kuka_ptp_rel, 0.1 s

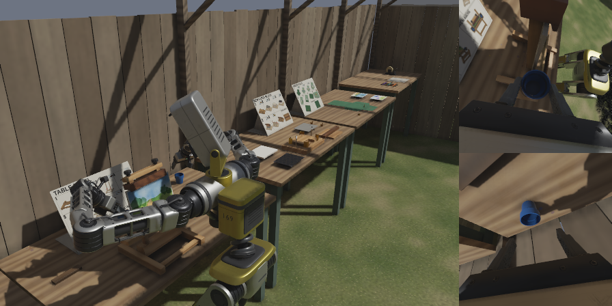R joints 98 43 -124 54 91 -38 34, 674 -442 131, 58 -17 -80, 28 96 1, 82. L joints 108 76 -103 110 -45 79 -54, 355 227 245, -16 -64 -75, -98 0 22, 55. Torso joints 350. Base. Camera -760 1025 1036, 55 -75 -38, -81 -59 0

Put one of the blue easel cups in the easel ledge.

R: PTP_REL {A1 -0.18, A2 0.03, A3 0.18, A4 -0.05, A5 -0.13, A6 0.02, A7 0.00}
L: PTP_REL {A1 0.09, A2 -0.03, A3 -0.25, A4 0.01, A5 -0.02, A6 -0.13, A7 -0.10}
L: GRIP(45.0)
SET_torso({t1 -10.0})
